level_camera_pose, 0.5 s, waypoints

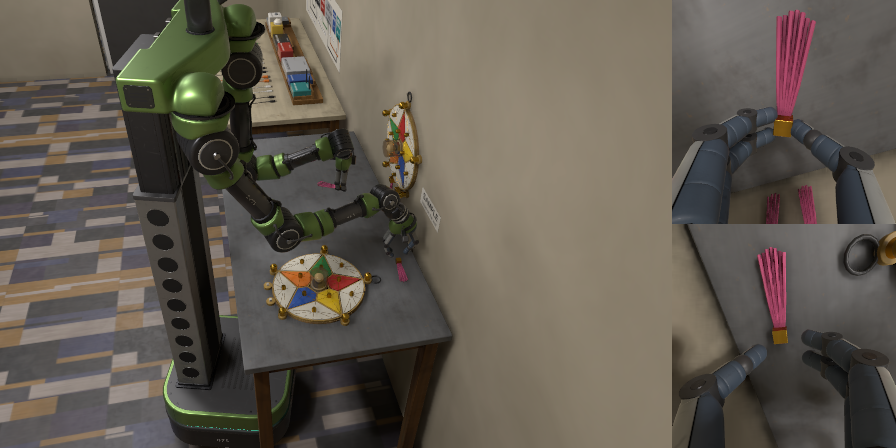R 258 1255 1367, 0 100 0, -99 0 -11, 34, tips 0 -26 146, 12 25 147, -12 25 147. L 70 1203 1657, 0 100 1, 23 -1 97, 12, tips 0 14 145, 12 -15 146, -12 -15 146. Base. Camera 2110, 2 64 77, 100 -4 0
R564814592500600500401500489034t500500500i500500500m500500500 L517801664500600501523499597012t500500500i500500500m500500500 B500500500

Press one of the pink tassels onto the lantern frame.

R564815591500600500401500489034 L518801664500600501523499597000t500486494i500511496m500512496
